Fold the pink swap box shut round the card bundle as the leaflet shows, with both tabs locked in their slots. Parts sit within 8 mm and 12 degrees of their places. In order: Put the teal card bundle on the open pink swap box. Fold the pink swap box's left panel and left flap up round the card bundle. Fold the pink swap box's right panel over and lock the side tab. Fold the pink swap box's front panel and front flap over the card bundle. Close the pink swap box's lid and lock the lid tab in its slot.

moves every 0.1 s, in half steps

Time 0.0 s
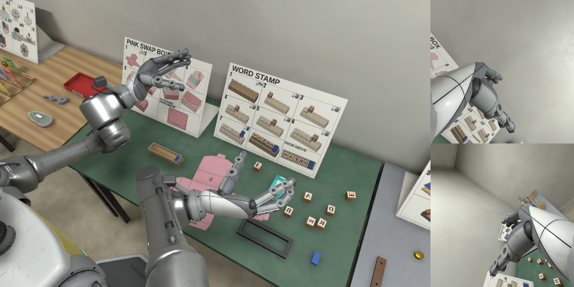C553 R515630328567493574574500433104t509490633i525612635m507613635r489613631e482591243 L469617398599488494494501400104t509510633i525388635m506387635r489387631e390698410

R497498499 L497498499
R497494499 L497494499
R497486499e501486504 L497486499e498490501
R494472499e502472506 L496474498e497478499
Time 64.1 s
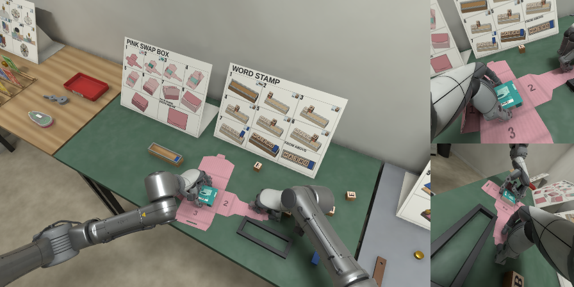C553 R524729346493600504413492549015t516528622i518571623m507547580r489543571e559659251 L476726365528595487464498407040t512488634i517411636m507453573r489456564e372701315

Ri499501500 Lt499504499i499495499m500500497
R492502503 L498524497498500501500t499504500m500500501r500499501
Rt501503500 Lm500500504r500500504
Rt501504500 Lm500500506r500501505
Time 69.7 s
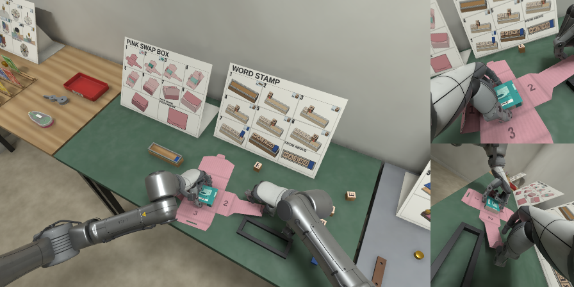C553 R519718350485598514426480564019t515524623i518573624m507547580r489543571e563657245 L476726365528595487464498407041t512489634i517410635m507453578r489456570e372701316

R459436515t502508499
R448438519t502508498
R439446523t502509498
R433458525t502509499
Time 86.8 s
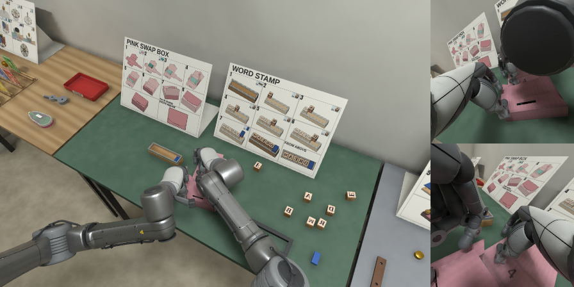C553 R467728394459590514479476595014t516529622i518573624m507547580r489543571e522679281 L460717368514597518497519402012t516469622i518428623m507453580r489457571e370701315

L487504499503476479500t500501500e493518474
L487504499505476478500t500502500
L487506499505478478500
L487506499506478477500t499503501
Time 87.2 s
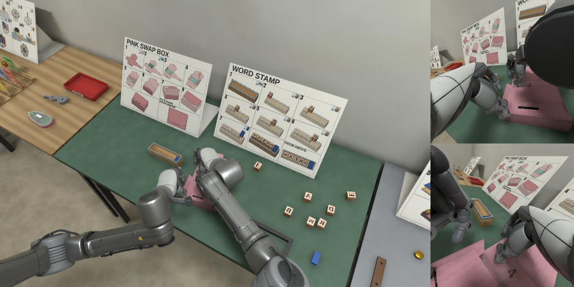C553 R467728394459590513479476595014t516529622i518573624m507547580r489543571e522679281 L458717368527593524518520404011t517468622i518428623m507453580r489457571e369705309

L487508499506478480500
L491512497504484488500t499504501
L494516499
Rt497482504 Lt499505502
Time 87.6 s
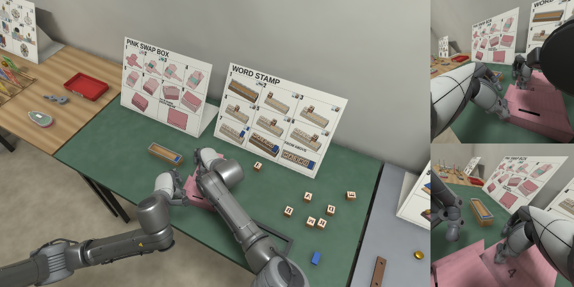C553 R467728394459590514479476595014t516529622i518573624m507547580r489543571e522679281 L457717368533590530530520407011t517468621i518428623m507453580r489457571e369707304

hold
Lt499506503
Lt499507503
R500520493 Lt498507504
R500502493t497482504 Lt498508504
R504484495500502500500
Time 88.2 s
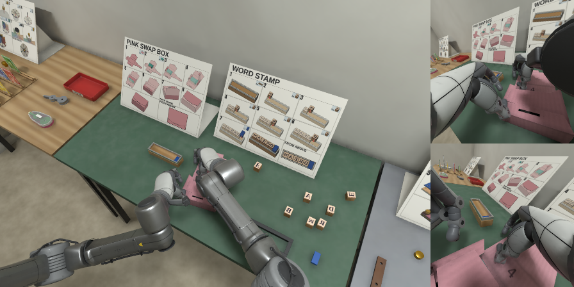C553 R467727394459590513479477595017t516527623i518573624m507547580r489543571e522679281 L457717368533590529530520407012t517469621i518428623m507453580r489457571e369707305

R515482505496512493500 Lt498509504
R526488514491522487500t499494501 L497514499503500501500
R530490521489528483500t502510498 Lt498509504
R532490524491528482500t503515497 Lt498510504
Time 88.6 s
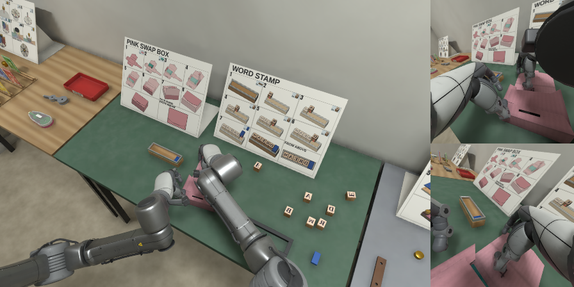C553 R471725395466593513487482598030t513513626i518573624m507547580r489543571e521680281 L457717368533589530530520407012t516469622i518428623m507453580r489457571e369708304

R535492525490528480500t503513497
R534494523488528482500e475482531
R532498524487530480500e472478535
R532500524487530480500 L499516498t498510503
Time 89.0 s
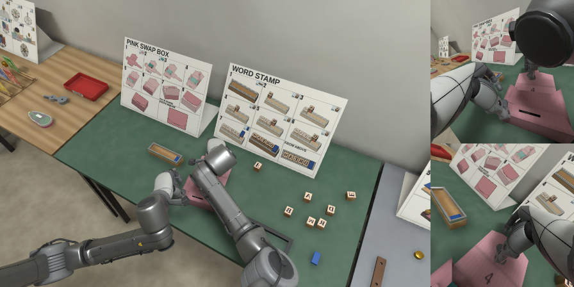C553 R479724400480597510505491599015t516528623i518573624m507547580r489543571e516677287 L457717368533589530530520407013t516470622i518428623m507453580r489457571e369707304

R530506524485528481500
R528508525485528484500 Lt498511503
R527512523485528484500
R523512521485526484500
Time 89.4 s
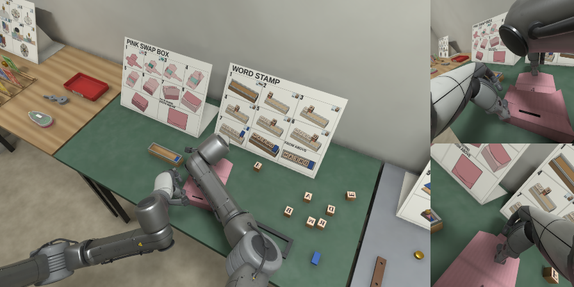C553 R486726406494600501527500596015t516529623i518573624m507547580r489543571e507672295 L457717368533589530530520407013t516470622i518428623m507453580r489457571e369708304

R515508512490518488500
Lt498512503
hold
hold
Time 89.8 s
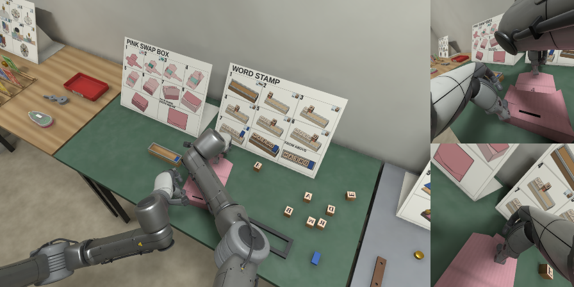C553 R488727407499600497534503594015t516529623i518573624m507547580r489543571e502669298 L457717368533589530530520407013t516470622i518428623m507453580r489457571e369708304

R501508497498500501500
R498516494497500502500
R496512486497502502500 Lt498512504
R494504480
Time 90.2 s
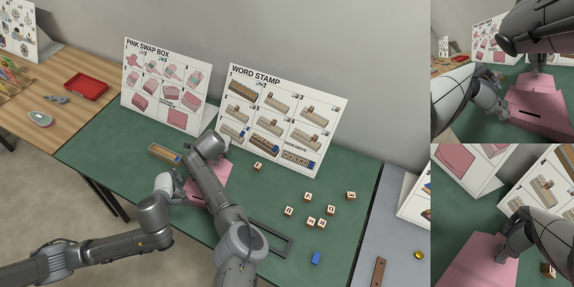C553 R488729406498600496535505594015t516529622i518573624m507547580r489543571e502670298 L457717368533589530530520407014t516471622i518428623m507453580r489457571e369708304

R496504483
R500504488497500499500i500497499
Ri500494499
Ri500492499
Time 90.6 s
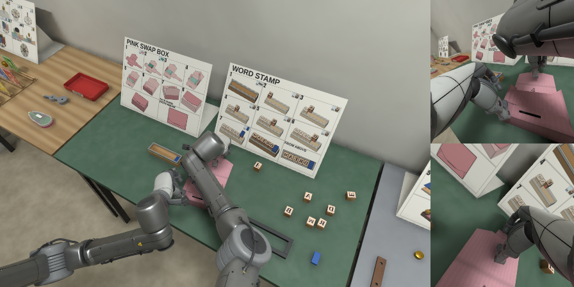C553 R487729404498600495535505594017t516529623i517578625m507547580r489543571e503671297 L457716368533589530530520407014t516471622i518428623m507453580r489457571e369708305

Ri501491498
Ri501491498
R499506496500500500500i501490497
R498502494502500499500i501489497 Lt498511503
R498496494506500498500i502489497
R497492492509500496500i502488497
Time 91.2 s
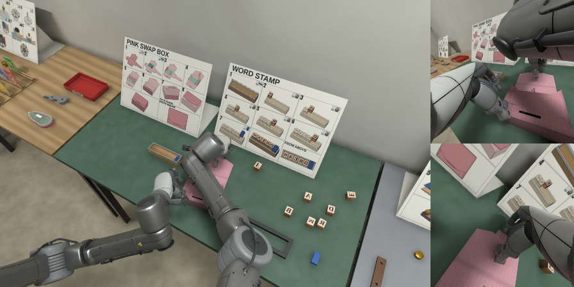C553 R488729404499600497535504594017t516529623i517577625m507547580r489543571e504672296 L457716368533589530530520407014t516471622i518428623m507453580r489457571e369708305

R496490491511500495500i502487496
R495490489508500497500i502487496
R496492491
R499492498497500502500i502488496
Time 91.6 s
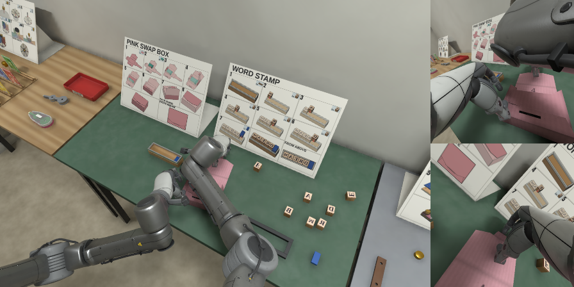C553 R487726403502600504535496594014t516529623i518571623m507547580r489543571e506674293 L457716368533589530530520407014t516471622i518428623m507453580r489457571e369708304

R502496506491500504500
R508502519488500503500i500499500
R510510527486500504500i499507502
R508516519487500506500i498508503 Lt498510503
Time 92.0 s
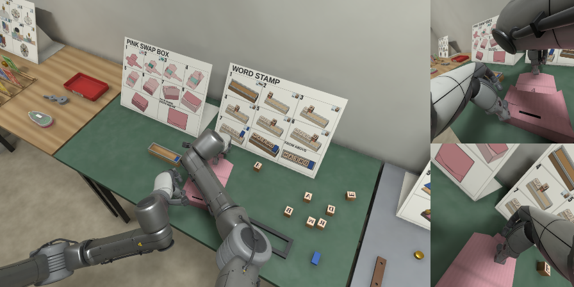C553 R488727406499600496535505594011t516529623i519566622m507547580r489543571e502669298 L457716368533589530530520407014t516471622i518428623m507453580r489457571e369708304

R503518505489500505500i499507502
R499512491492500503500
R494502487498500501500i500501500
R497500485509500496500
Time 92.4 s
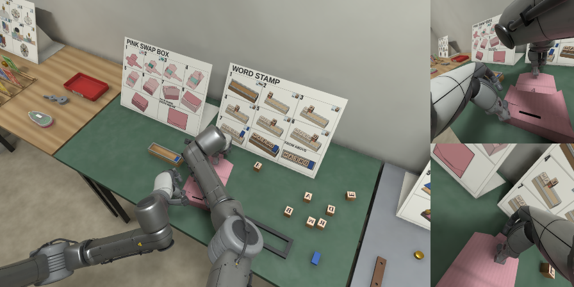C553 R488729406496599490534511593015t516529623i518572623m507547580r489543571e499667300 L457716368534589530530520407014t516471622i518428623m507453580r489457571e369708304

R498500489519500492500
R500500493525500491500 Lt498509503
R498500494525500491500e525530469
R497498492527500490500
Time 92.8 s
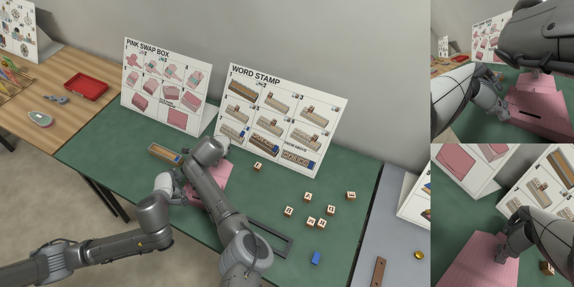C553 R488729405502600505535494594015t516529622i518573624m507547580r489543571e505674294 L457716368533589530530520407014t516471622i518428623m507453580r489457571e369708304

R497498488525500491500
R495498484520500494500
R495500484512500497500
R494500483503500498500
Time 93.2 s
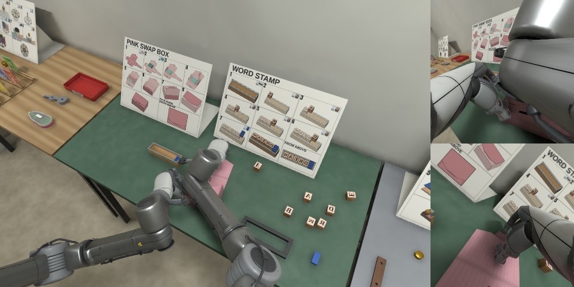C553 R487728403507598519534480592015t516529622i518574624m507547580r489543571e508680288 L457716368533589530530520407014t516471622i518428623m507453580r489457571e369708304

R494502483496500501500i500498500 Lt498508503
R494504483491500504500i500497500
R495504484487500506500
R496504486481500508500i500497500
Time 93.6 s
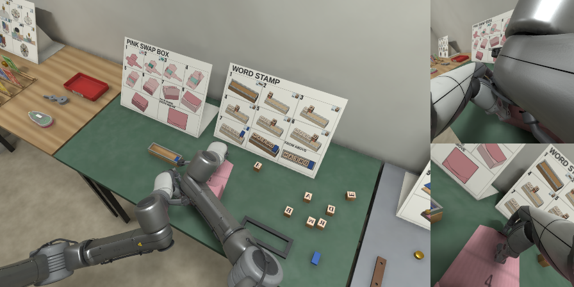C553 R486728400506599515534484593014t516529622i517573624m507547580r489543571e509680287 L457716368533589530530520407014t516471622i518428623m507453580r489457571e369708304

R498506489475500509500i500497499
R497506492478500507500
R498502497486500504500i500497499
R502494506487500506500
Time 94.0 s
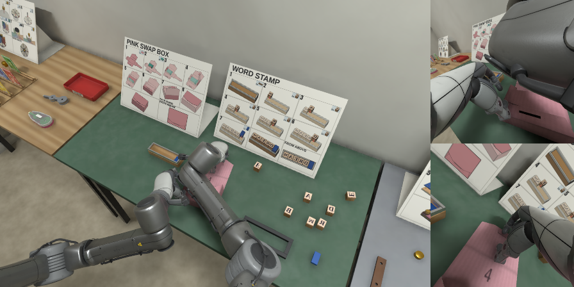C553 R485728398501600501535499594015t516529622i517573623m507547580r489543571e508677291 L457716368533589530530520407014t516471622i518428623m507453580r489457571e369708304

R508486516483500506500i500496500
R511484528478500507500
R512490533477500508500i500499500
R507494522484500505500i500502500
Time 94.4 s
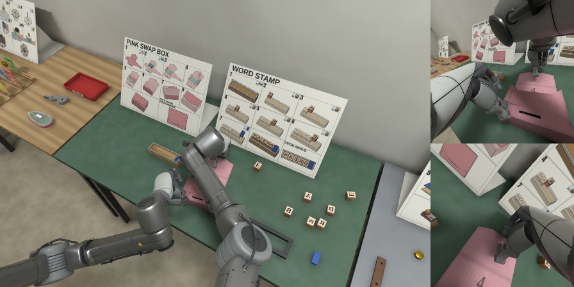C553 R487727402496599488535512593013t516529623i518570623m507547580r489543571e501667299 L457716368533590530530520407014t516471622i518428623m507453580r489457571e369708304

R502494506494500502500
hold
R502498499
Lt499508502
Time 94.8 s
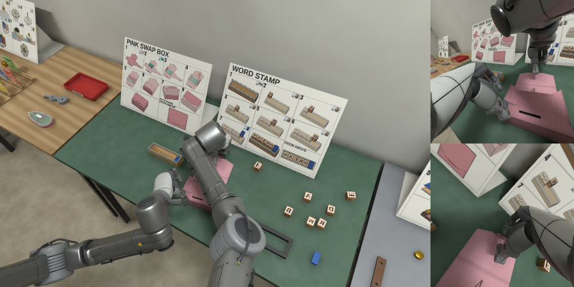C553 R487726403494598483534518592014t516529623i518572623m507547580r489543571e500665301 L457716368533590530530520407014t516471622i518428623m507453580r489457571e369708304

hold
hold
R502508499492500503500
R503516498487500506500 Lt499507503
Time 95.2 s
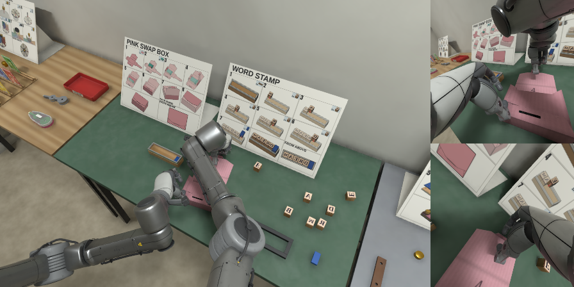C553 R487726404494598483534518592014t516529623i518572623m507547580r489543571e498664302 L457717368533590530530520407014t516471622i518428623m507453580r489457571e369708304

R498512489491500504500
R494504480
R495500482 Lt499507504
hold
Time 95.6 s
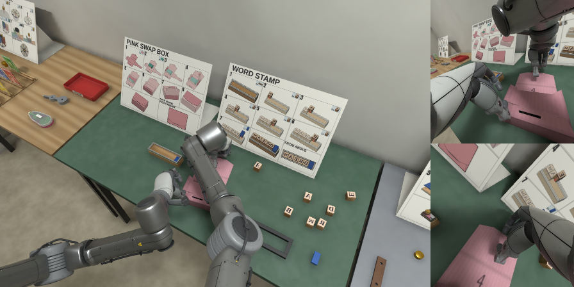C553 R487728401492597478534524591015t516529623i518573623m507547580r489543571e498665302 L457717368533589530530520407014t516471622i518428623m507453580r489457571e369708304

R499502496498500501500
Ri500498500
hold
R499500496
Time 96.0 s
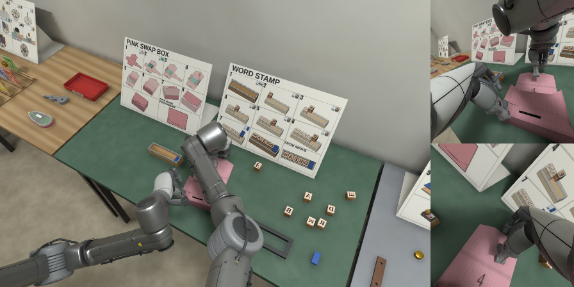C553 R487728401492597477534524591015t516529623i518574624m507547580r489543571e498665302 L457716368533589530530520407014t516471622i518428623m507453580r489457571e369708304

R499496496i500497500
R499490496
R499484496i500496499
R498482494i500495499
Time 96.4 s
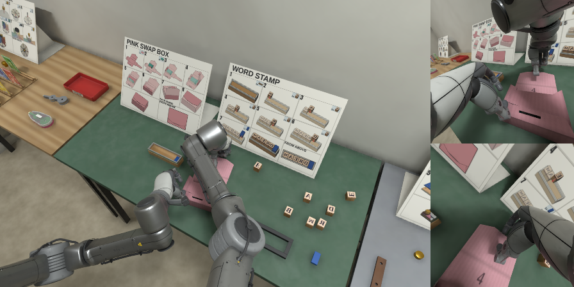C553 R487726401492597477534524591016t516529623i517575624m507547580r489543571e499665302 L457716368534590529530520407014t516471622i518428623m507453580r489457571e369708304

R497480495e511490502
R497480492i500494498
R496476491i501493498
R495476489
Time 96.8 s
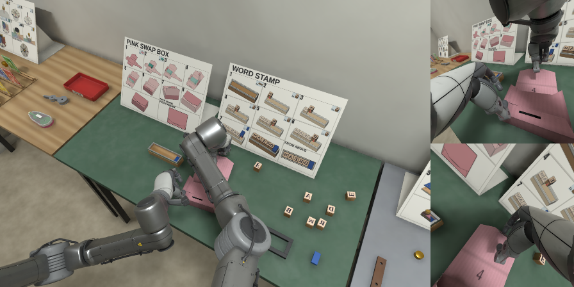C553 R487723400492597477534524591016t516529623i517575625m507547580r489543571e503664301 L457716368533590529530520407014t516471622i518428623m507453580r489457571e369708304

R495478489i501492497
R494480487i501491497
R494480483i501491497
R491480479i501490497 Lt499507503
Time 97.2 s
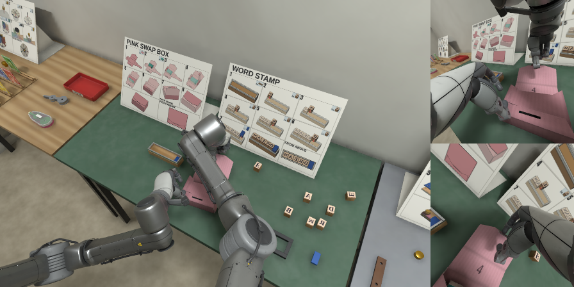C553 R486717398492597478534524591016t516529623i517575624m507547580r489543571e506664300 L457716368533590529530520407014t516471622i518428623m507453580r489457571e369708304

R489482476
R492484481i501491497
R499490503498500501500
R509500528i500496499
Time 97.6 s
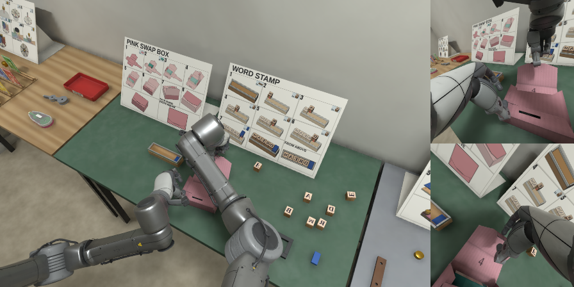C553 R485714396492597478534524591012t516529623i519567621m507547580r489543571e508664299 L457716368533590530530520407014t516471622i518428623m507453580r489457571e369708304

R512526545i500499500
R515554545i499503501
R509566525i499505502
R503558505i499505502
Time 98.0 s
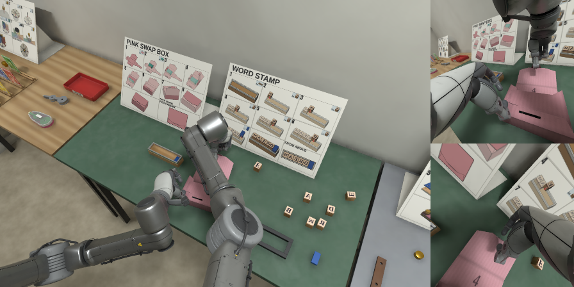C553 R487722403491597476534526591013t516529623i518569622m507547580r489543571e497660305 L457716368534589529530520407014t516471622i518428623m507453580r489457571e369708304

R501536494
R502514496
Ri500501500
hold
